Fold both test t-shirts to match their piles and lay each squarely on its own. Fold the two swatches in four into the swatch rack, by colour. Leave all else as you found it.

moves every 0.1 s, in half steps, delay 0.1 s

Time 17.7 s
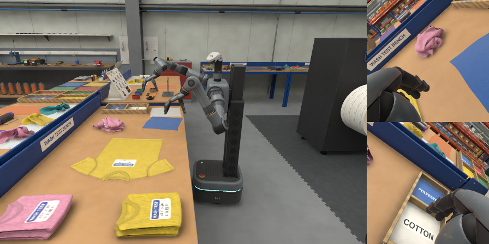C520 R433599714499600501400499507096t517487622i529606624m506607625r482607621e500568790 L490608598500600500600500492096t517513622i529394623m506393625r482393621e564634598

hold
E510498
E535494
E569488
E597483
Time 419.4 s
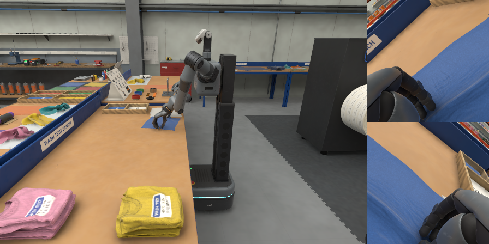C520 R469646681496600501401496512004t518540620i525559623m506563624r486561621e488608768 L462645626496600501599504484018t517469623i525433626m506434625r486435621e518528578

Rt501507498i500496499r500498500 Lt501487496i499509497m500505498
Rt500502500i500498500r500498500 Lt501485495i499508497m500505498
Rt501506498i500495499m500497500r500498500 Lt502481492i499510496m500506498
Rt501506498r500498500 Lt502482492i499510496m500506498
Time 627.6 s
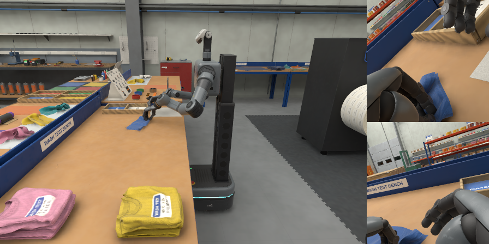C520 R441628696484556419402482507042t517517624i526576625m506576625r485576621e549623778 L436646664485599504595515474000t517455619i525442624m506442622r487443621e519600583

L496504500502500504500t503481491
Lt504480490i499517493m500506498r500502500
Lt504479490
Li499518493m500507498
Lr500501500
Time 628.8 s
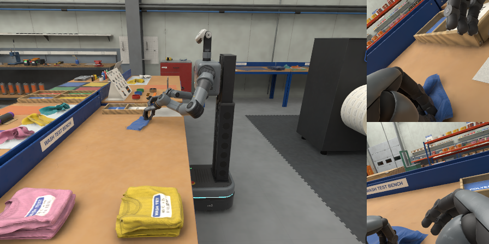C520 R441629696484556419402482507042t517517624i526576625m506576625r485576621e549623778 L436645664484599506595517475000t517455620i524443625m506444624r487448621e520601583

L488470499509502493500
L488470499509502493500
L488472499509504493500
L488472499511504493500
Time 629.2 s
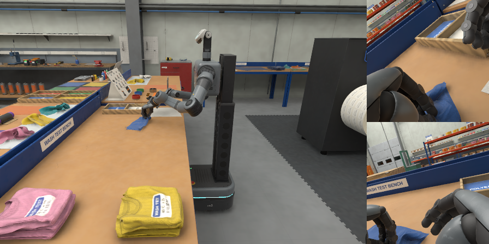C520 R441628696484556419402482507042t517517624i526576625m506576625r485576621e549623778 L433640664489599512596514474000t517455620i524444624m506444624r487449621e518597581

L488472497511502493500
L488472497509502493500
L492476499507502495500
L494482499504500496500e491482493
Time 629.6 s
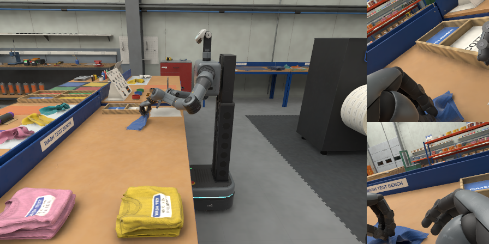C520 R441628696484556419402482507042t517517624i526576625m506576625r485576621e549623778 L431634664495598520596511473000t517455620i524444624m506444624r487449621e515592579

L496490500504500498500
hold
hold
hold
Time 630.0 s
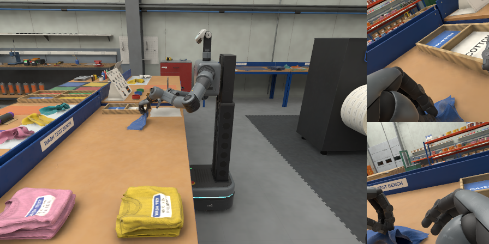C520 R441629696484556419402482507042t517517624i526576625m506576625r485576621e549623778 L430631664496597523596510473000t517455620i524444624m506444624r487449621e514590578

hold
hold
L502500500
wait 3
L496494498500500498500
L492488497502502498500
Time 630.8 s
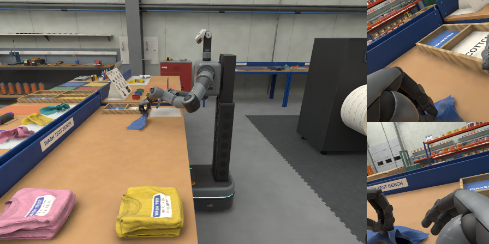C520 R441629696484556419402482507042t517517624i526576625m506576625r485576621e549623778 L430631664496597523596510473000t517455620i524444624m506444624r487449621e515590578

L490480499504502498500
L490474499506500497500
L488472499507500495500
L486470499506502497500
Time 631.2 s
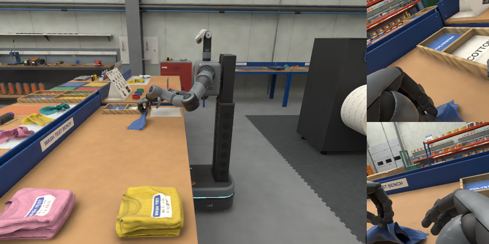C520 R441629696484556419402482507042t517517624i526576625m506576625r485576621e549623778 L428627664499597525596509472000t517455620i524444624m506444624r487449621e513588578

L486470499508502497500
L486472497508502497500
L486472497506502497500
L488472497506500497500
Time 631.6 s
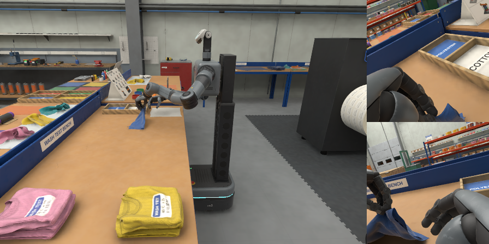C520 R441629696484556419402482507042t517517624i526576625m506576625r485576621e549623778 L425621663502595531596508472000t517455620i524444624m506444624r487449621e511584577

L488470497506500497500
L488472497506502497500
L490478497506502497500
L494484499m500508496
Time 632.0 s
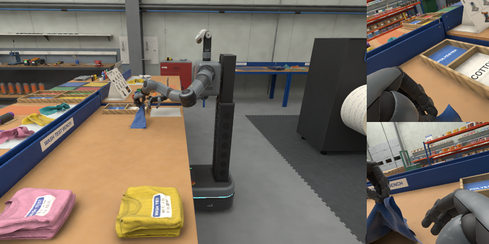C520 R441629696484556419402482507042t517517624i526576625m506576625r485576621e549623778 L423615663505593535596506471000t517455620i524444624m506444624r487449621e509581577

L498492500
hold
hold
L500500500
